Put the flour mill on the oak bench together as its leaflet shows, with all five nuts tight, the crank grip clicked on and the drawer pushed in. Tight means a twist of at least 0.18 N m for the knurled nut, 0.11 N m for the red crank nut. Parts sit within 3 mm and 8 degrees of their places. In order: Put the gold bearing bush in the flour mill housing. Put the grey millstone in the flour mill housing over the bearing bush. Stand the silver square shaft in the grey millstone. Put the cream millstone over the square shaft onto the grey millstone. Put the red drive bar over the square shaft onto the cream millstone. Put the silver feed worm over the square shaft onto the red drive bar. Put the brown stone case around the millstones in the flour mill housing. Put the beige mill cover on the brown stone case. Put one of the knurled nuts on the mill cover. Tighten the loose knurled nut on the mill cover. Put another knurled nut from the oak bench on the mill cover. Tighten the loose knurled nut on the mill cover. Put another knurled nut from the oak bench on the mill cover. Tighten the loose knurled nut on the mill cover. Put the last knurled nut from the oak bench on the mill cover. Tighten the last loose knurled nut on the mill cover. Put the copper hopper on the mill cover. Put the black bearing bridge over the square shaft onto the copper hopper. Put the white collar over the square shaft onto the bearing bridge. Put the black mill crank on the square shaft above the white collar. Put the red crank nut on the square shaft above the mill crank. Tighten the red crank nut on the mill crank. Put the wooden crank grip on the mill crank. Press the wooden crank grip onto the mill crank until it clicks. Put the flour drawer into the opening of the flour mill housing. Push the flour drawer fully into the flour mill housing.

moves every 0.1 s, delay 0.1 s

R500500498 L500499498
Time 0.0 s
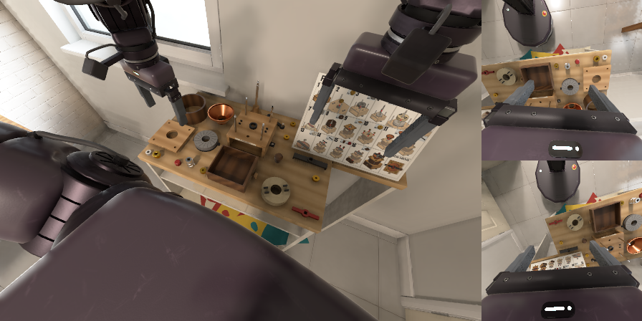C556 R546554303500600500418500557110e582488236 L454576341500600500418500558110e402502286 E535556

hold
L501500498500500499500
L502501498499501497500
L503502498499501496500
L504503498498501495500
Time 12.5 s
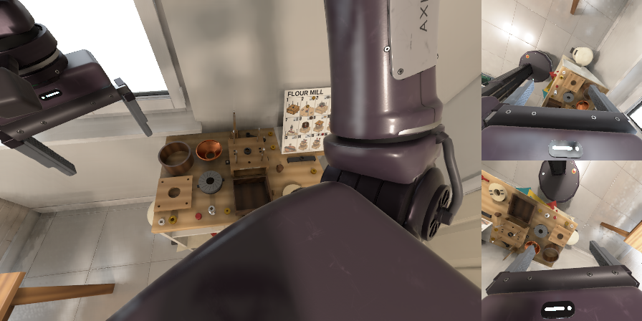C556 R449558297500600500424501435110e522490315 L398552277500600500452500587110e417485202 E461556

R496545501500489500500e488520518
R495548501500488501460e491512509
R495549500500487501460e490512507
R496549500500485501460e485516508
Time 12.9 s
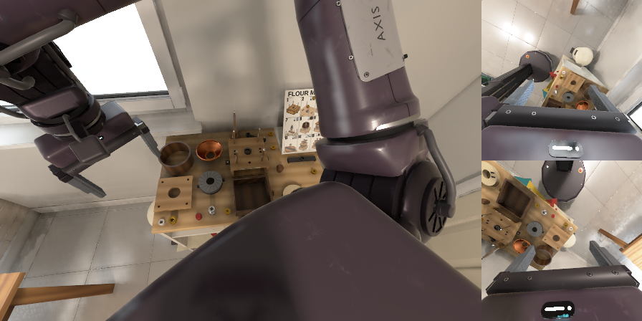C556 R446579298500600500436501423110e517497322 L398552276501600500452500587110e417485202 E461556

R495549501500484501460e483519508
R495549502500484500460e481520507
R495550502500483500464e480521505
R494549501500483501500e480522503
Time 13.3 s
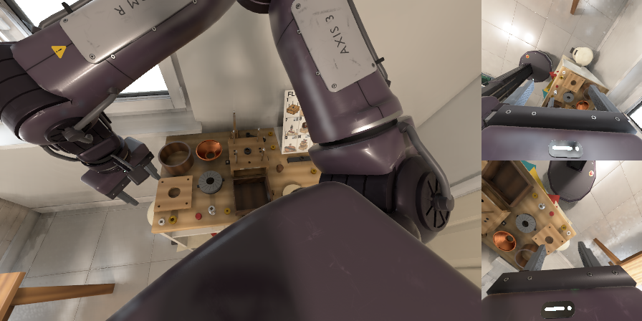C556 R443602298501600500458501409057e510505325 L398552276500600500452500587110e417485202 E461556

R494549501500484501500e480523502
R495548502500484501500e479523500
R496549502500484501500e479524499
R495549501500484501500e479527498
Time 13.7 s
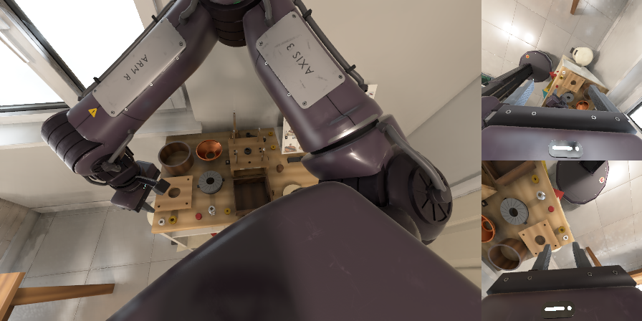C556 R440624299500600500482500402043e501515326 L398552276500600500452500587110e417485202 E461556

R495549501500485501500e479529496
R495549502500486500500e480528494
R495546502500488501500e483534497
R496542501500489501500e490543504
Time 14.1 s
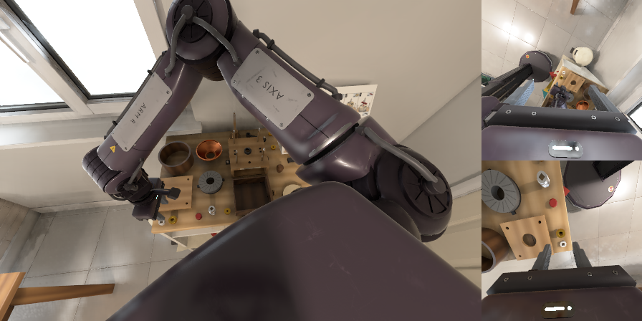C556 R437647300501600500505500400043e491527324 L398552276501600500452500587110e417485202 E461556

R498535501500492501500e495540505
R499528501500495501500e496528501
R500518501501497501500e496517498
R501510500501498500500e498513499
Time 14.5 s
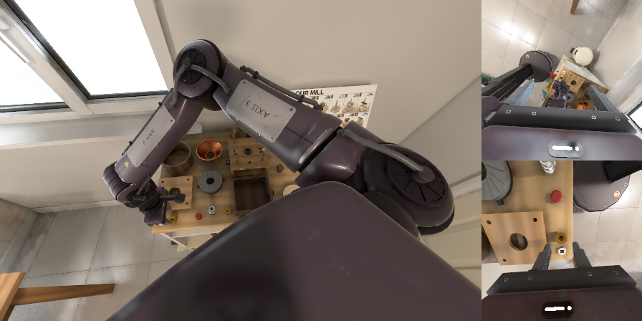C556 R436662300500600500516500401043e488543325 L398552276500600500452500587110e417485201 E461556

R501504500
hold
hold
hold
hold
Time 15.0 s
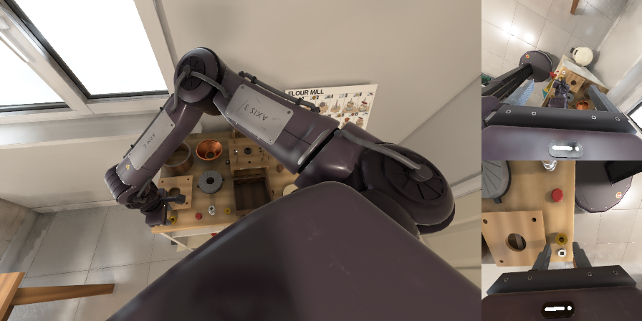C556 R436663300500600500517500402043e488546325 L398552276501600500452500587110e417485202 E461556

hold
R502499499
R503499499
R503499500
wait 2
